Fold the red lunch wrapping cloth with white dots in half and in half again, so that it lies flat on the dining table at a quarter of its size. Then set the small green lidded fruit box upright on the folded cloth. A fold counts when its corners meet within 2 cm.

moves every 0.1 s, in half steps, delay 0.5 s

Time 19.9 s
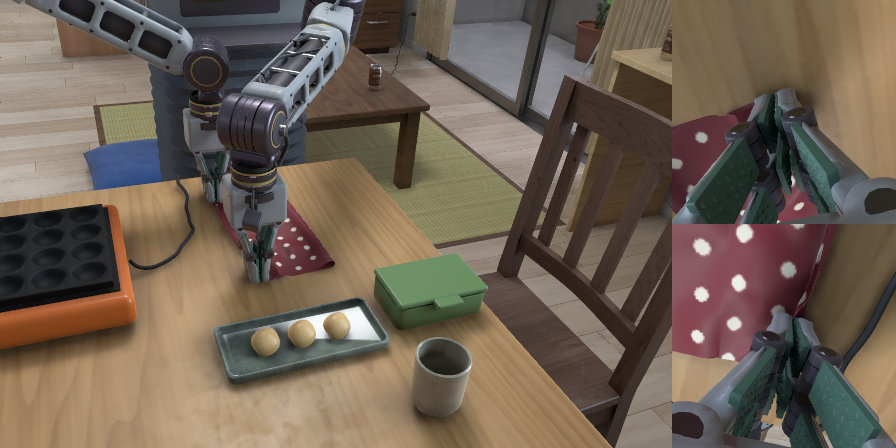C532 R453645497500600500407500463002e364540492 L479645440500600500407500463002e504573537

R508484504 L507482508
hold
hold
hold
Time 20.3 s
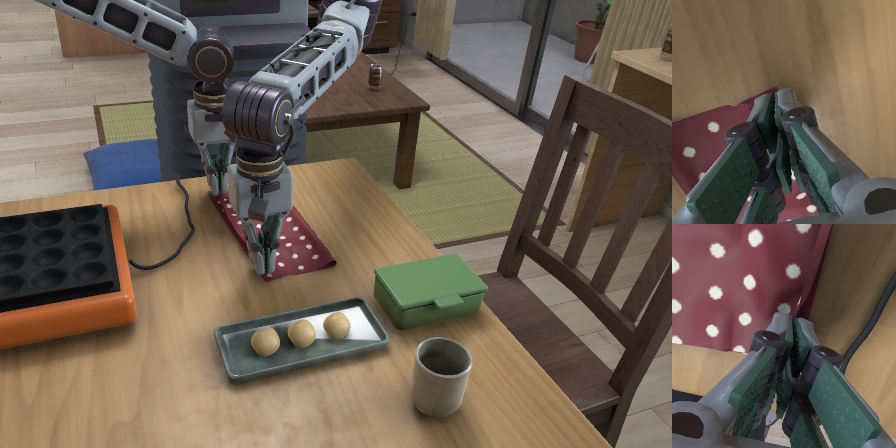C532 R456640498500600500407500463002e365538492 L481640441501600500407500463002e512572537

hold
hold
R513484508 L519482510
R527468512500498500500 L533466516500498500500
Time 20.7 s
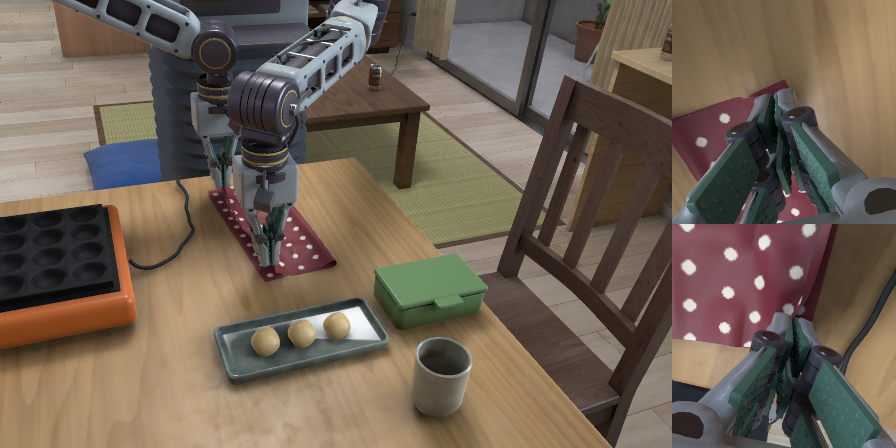C532 R456638498500600500407500463002e365537492 L482638441500600500407500463002e514571537

R539456516500496500500 L546452522501496502500
R545448518500494500500 L554444526501494502500
R547444520500494500500e540476501 L558440526501494502500e562476514
R547446520500496500500 L556440527502496499500
R545450520500496500500 L554446526502496499500
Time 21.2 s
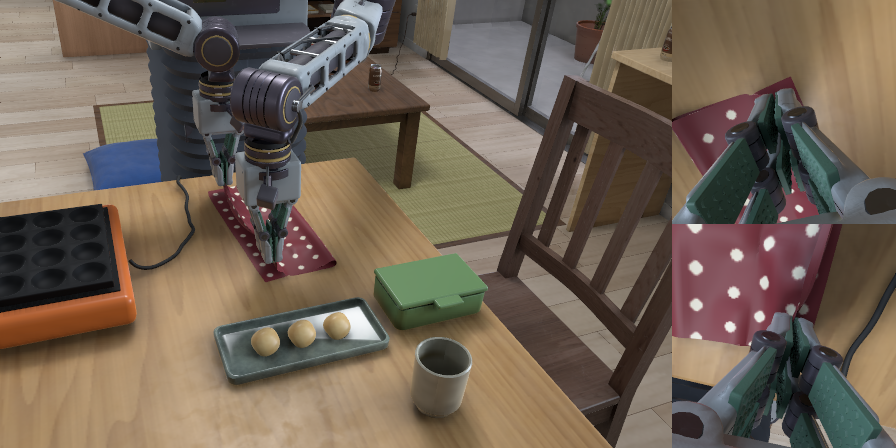C532 R459635499500600500407500462002e367536492 L485635443501600499407501462002e520571538

R542460517500494500500 L548458523503494501500
R527482512500494500500 L538484518503494501500
R513502506 L523508511500496500500
R493514498500498500500 L496522501
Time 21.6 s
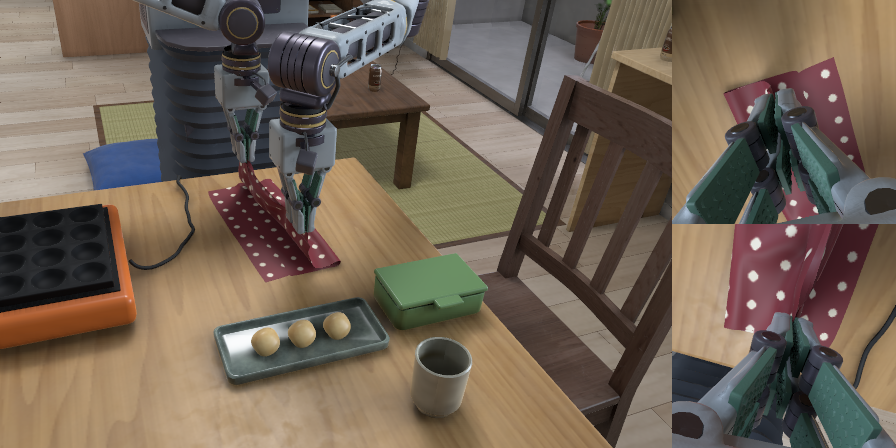C532 R469624503500600500409500459002e375531492 L498623448500600499409500459002e535566542

R478518493 L478520493
R482512496 L479510495
hold
R501496502
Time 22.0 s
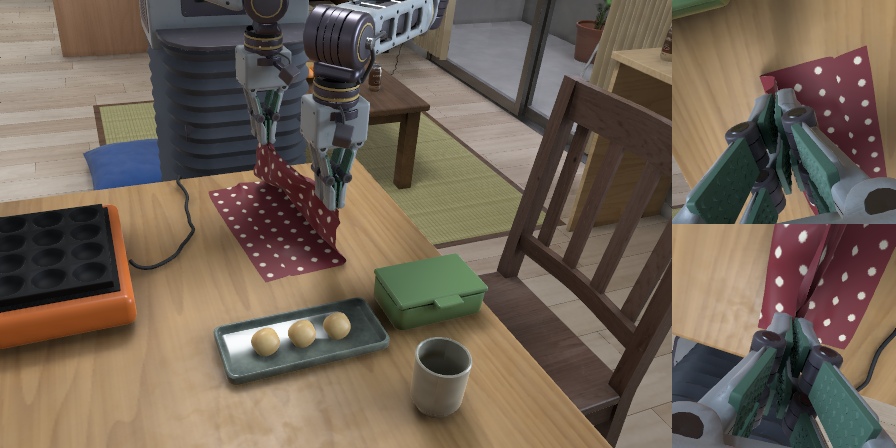C532 R476620506500600500410500456002e381530492 L506619451500600500411500455002e543566545

L503498503
hold
hold
hold
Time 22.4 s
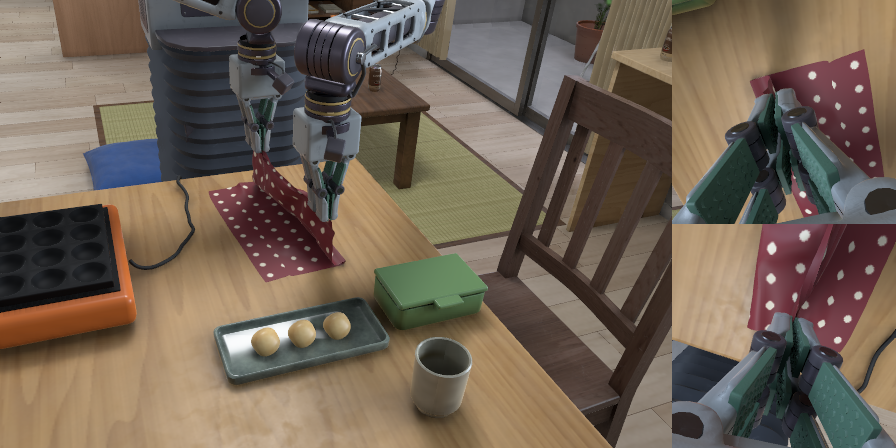C532 R473623504500600500411500455002e379531492 L502622450500600500411500455002e540567544

hold
hold
hold
hold
